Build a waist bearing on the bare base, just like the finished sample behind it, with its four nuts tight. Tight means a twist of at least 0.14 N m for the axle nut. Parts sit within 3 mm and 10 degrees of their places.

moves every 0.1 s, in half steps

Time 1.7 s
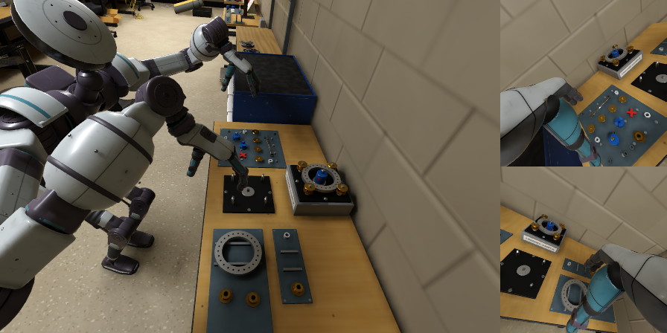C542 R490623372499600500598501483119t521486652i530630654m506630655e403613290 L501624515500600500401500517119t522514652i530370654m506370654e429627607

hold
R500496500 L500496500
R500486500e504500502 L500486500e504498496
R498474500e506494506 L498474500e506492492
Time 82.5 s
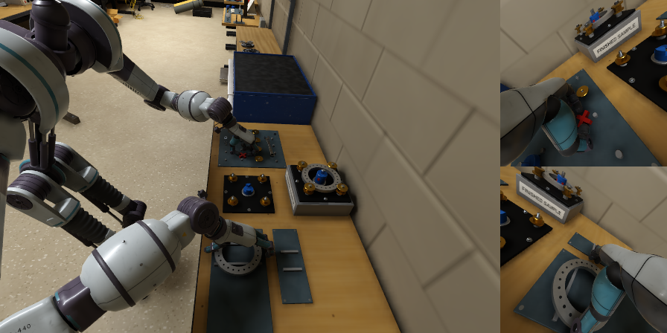C542 R508686352498600500600502505119t521463637i529652637m506653638e402628268 L510690480500600500400500501017t524468634i526416635m508445593e395659550

hold
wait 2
Lt500496499i500504500
Lt500495499i500505500
Li501505500
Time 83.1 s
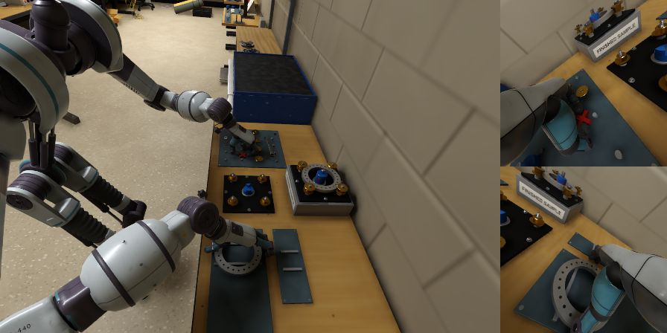C542 R508686352498600500600502505119t521463637i529652637m506653638e402628268 L510690480500600500400500501013t524465633i526419635m508445593e395659550

Lt500497500i501505500
Li501505500
Li500505500
Lt500503500i500501500
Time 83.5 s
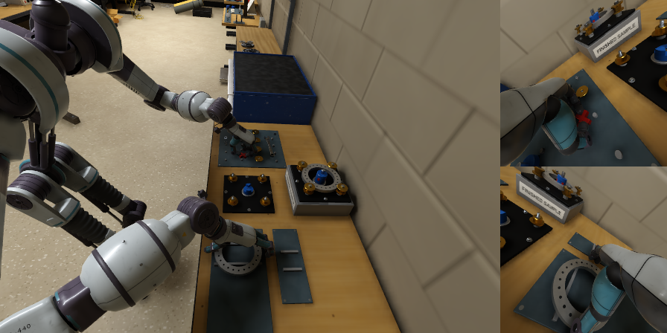C542 R508686352498600500600502505119t521463637i529652637m506653638e402628268 L510690480500600500400500501008t524463633i527424636m508445593e395659550

Lt500499499i500502499m500500498
Lt501496498i501504497m500501496
Lt501493497i501505497
L500492500m500500496
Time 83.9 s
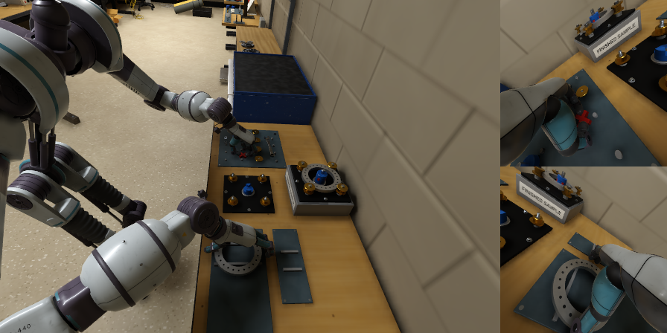C542 R508686352498600500600502505119t521463637i529652637m506653638e402628268 L510690480500600500400500501007t524463633i527425635m508446590e395659550

L500480500t501493498i501507498m500500496
L501462486500498500500m500500496
L504448466m500500496
L508448430500496502500m500500496e561516456
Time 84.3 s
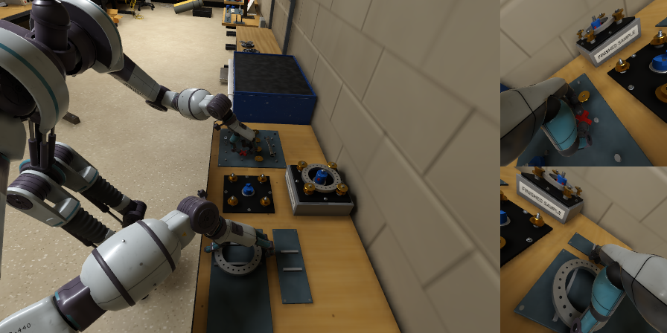C542 R508686352498600500600502505119t521463637i529652637m506653638e402628268 L510683477500600500400500500007t524463633i527425636m508446585e399659549

L512458397500494502500e577528426
L516474373502494500500m500500496e582538401
L516480367502494500500e579536390
L514484367500492500500e575530386
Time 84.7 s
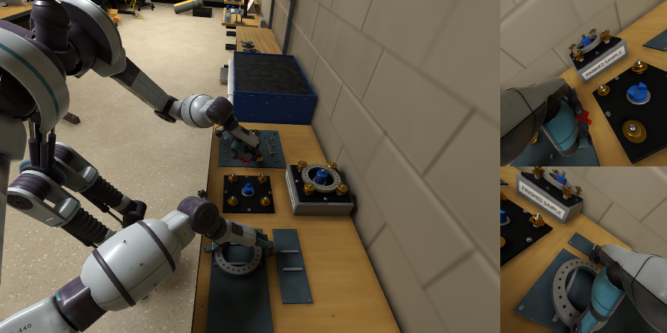C542 R508686352498600500600502505119t521463637i529652637m506653638e402628268 L513677453500600500400500496007t524463633i527425636m508446581e414665531

L514486369500492500500m500499498
L513496377500494500500
L513500389500494500500
L509510416
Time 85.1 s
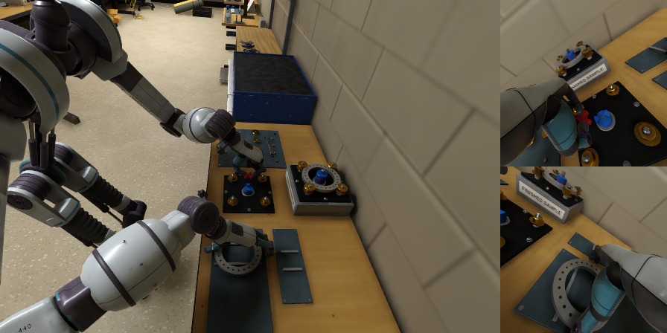C542 R508686352498600500600502505119t521463637i529652637m506653638e402628268 L516675428499600500400499491008t524463633i527425636m508445579e426670508

L505518450500498498500
L503524482e498502492
L500522496
L500514502500500500500
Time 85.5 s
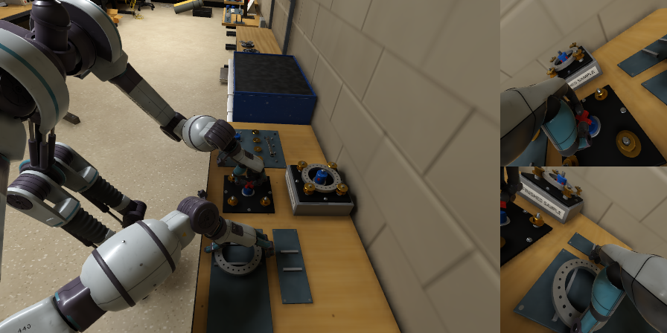C542 R508686352498600500600502505119t521463637i529652637m506653638e402628268 L517679421500600500401500490008t524463633i527425636m508445579e427671503

hold
L500502500
hold
hold
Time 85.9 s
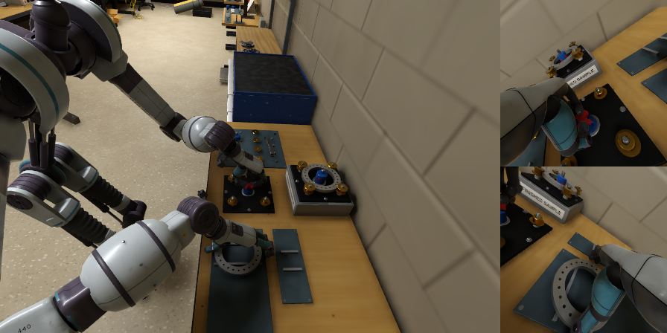C542 R508686352498600500600502505119t521463637i529652637m506653638e402628268 L517680421500600501401500490008t524463633i527425636m508445579e427671503

L500500502498502500500
L502502502494506500500
L502504502494508500500
L502506502
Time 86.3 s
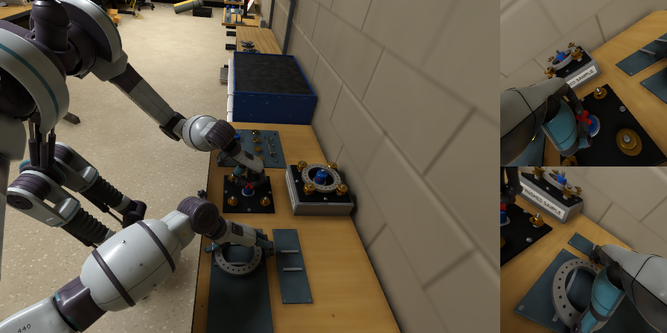C542 R508686352498600500600502505119t521463637i529652637m506653638e402628268 L517681422500600498400500493008t524463633i527425636m508445579e426671505

L500510500
L500512498
L500512498
L500514500
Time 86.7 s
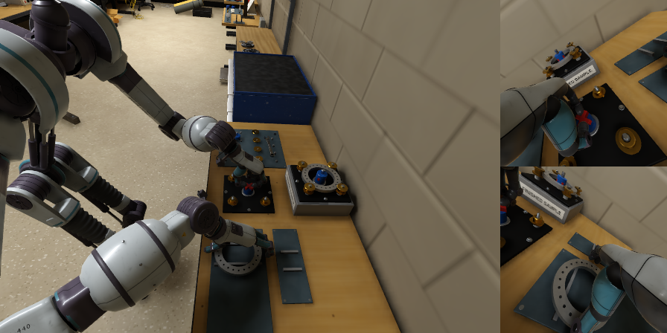C542 R508686352498600500600502505119t521463637i529652637m506653638e402628268 L517682421500600498400500494008t524463633i527425636m508445579e425671505

L500518500
L502512500
hold
hold
